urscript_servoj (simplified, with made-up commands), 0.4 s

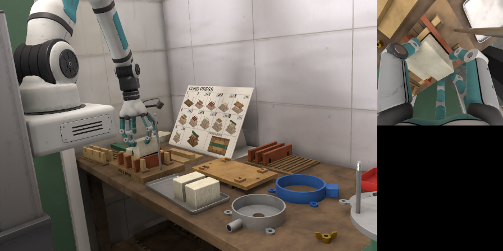R joints -31 26 127 -6 29 -135, 414 200 128, 0 -5 -100, -99 16 -1, 72, tips 0 -73 148, 41 -13 147, 13 24 151, -17 26 152, -111 -36 130. Torso joints 754. Base. Camera -243 -822 423, 65 73 -21, 73 -68 -9
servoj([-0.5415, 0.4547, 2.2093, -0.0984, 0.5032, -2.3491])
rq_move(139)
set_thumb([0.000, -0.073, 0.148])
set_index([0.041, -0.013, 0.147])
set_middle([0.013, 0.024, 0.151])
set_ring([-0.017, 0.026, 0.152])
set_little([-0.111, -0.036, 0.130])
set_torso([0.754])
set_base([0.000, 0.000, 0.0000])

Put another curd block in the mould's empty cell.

servoj([-0.4575, 0.5046, 2.2058, 0.1195, 0.4503, -2.6319])
rq_move(164)
set_thumb([0.000, -0.056, 0.150])
set_index([0.041, -0.014, 0.147])
set_middle([0.014, 0.011, 0.148])
set_ring([-0.017, 0.016, 0.150])
set_little([-0.112, -0.037, 0.129])
set_base([0.000, 0.000, 0.0001])
